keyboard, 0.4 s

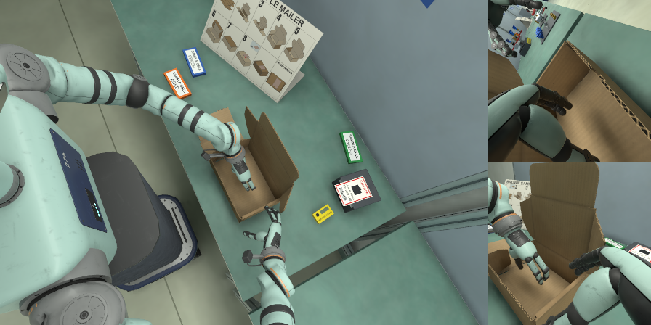R 141 821 109, -44 76 48, 68 -7 73, 81, tips 13 -8 104, 18 87 105, 3 87 105. L 108 917 264, 14 99 8, -57 1 82, 70, tips 13 2 105, 18 -81 106, 4 -81 105. Base. Camera 971, 12 94 33, 99 -12 0

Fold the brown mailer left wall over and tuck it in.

R> a4 f3 w3 k2 q4 l3 L> a6 r23
